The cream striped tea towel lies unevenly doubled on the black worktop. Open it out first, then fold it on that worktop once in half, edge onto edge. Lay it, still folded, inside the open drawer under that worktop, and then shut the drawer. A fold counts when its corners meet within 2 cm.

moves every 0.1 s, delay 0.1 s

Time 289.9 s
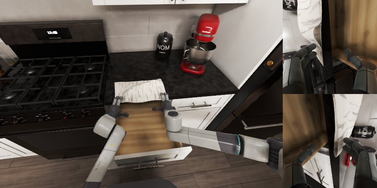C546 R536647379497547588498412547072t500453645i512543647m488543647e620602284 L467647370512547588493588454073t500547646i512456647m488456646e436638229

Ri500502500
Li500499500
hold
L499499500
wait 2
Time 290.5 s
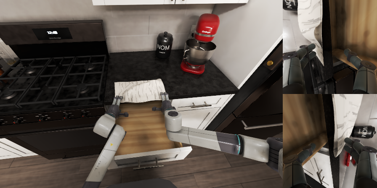C546 R536646379497547588498412547075t500453645i512545647m488546647e620602284 L467647371512547588493588454075t500547646i512455647m488455646e436638229

hold
R499497501t500505500i500495500m500495500 L505489499
R499496503e499498505 L512482500
R499496505t500505500i500495500m500495500e498497506 L522486502
R499496505t500505500i500495500m500495500 L528495504
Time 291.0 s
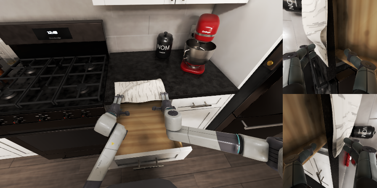C546 R536646380497547588498412547068t500457645i512542647m488542647e620602285 L470643371512546588493589454075t500547646i512455647m488455646e438638231

R499494505t500505500i500495500m500495500 L531498504
R499495505t500505500i500495500m500495500 L528501503e517498508
R498496505t500505500i500495500m500495500 L518506501
R498496504t500505500i500495500m500495500 L505511500
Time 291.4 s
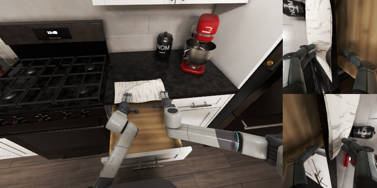C546 R535645382497547588498412547058t500462645i512537647m488537647e619601286 L482642373512547588493588454075t500547646i512455647m488455646e446637234

R499495501t500505500i500495500m500495500 L496509499
R499495498t500505500i500495500m500495500 L489504498
R499495497t500505500i500495500m500495500 L486501497
R500496497t500505500i500495500m500495500 L486500497
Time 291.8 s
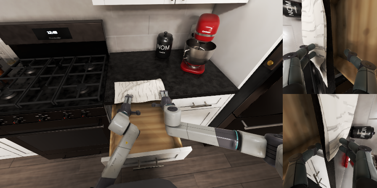C546 R535643383497547588498412547046t500468645i512531647m488532647e619601286 L482646373512547588493588454075t500547646i512455647m488455646e446637233

R500496498t500505500i500495500m500495500 L487499498
R500496498t500505500i500495500m500495500 L486499498
R499495498t500505500i500495500m500495500 L486499497
R499495497t500505500i500495500m500495500 L486499497
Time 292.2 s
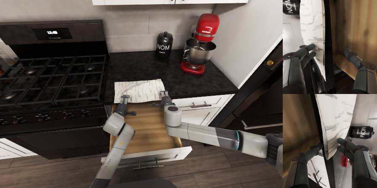C546 R535642383497547588498412547034t500474645i512525647m488526647e619601286 L476647372512547588493588454075t500547646i512455647m488455646e442637232

R499495497t500505500i500495500m500495500 L487498497
R500496497t500505500i500495500m500495500 L488499497
R500496498t500505500i500495500m500495500 L489498498
R499496498t500505500i500495500m500495500 L490498498
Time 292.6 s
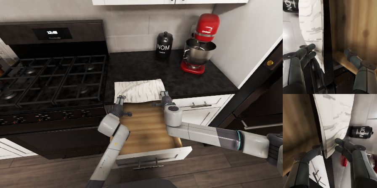C546 R536641382497547588498412547022t500480645i512520647m488520647e620600286 L471647371512547588493588454075t500547646i512455647m488455646e438638231

R499496498t500505500i500495500m500494500 L493499498
R499496497t500505500i500495500m500494500
R500496497t500505500i500495500m500494500
Rt500505500i500495500m500494500
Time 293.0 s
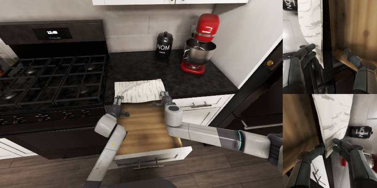C546 R536640381497547588498412547010t500486645i512514647m488514647e620600286 L468647371512547588493588454075t500547646i512455647m488455646e436638230

R500497498t500505500i500495500m500494500
R499497497t500505500i500495500m500494500
Rt500505500i500494500m500494500
Rt500506499i500493499m500493499
